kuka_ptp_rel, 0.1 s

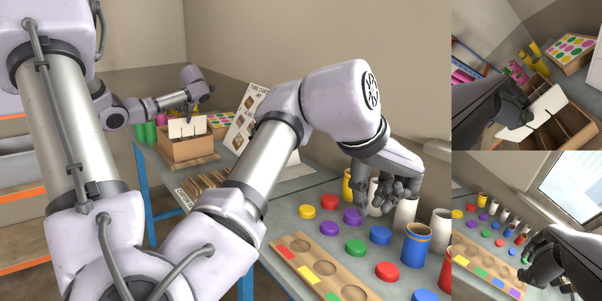R joints -6 49 132 34 -79 32, 438 -381 1074, 1 1 -100, 100 -1 1, 21, tips 15 29 124, 22 65 125, 5 65 125, -11 40 66, -27 37 60. L joints 17 22 80 -20 -93 76, 477 544 948, -6 7 -100, -9 -99 -6, 0, tips 15 -41 124, 21 -55 125, 5 -54 125, -12 -43 56, -28 -40 51. Torso joints 558. Base. Camera 36 -685 1374, 40 82 -40, 89 -46 -4

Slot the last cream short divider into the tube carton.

R: PTP_REL {A1 0.09, A2 -0.07, A3 -0.04, A4 0.00, A5 -0.05, A6 -0.07}
R: GRIP(20.7)
L: PTP_REL {A1 -0.68, A2 0.15, A3 0.20, A4 0.38, A5 0.87, A6 0.84}
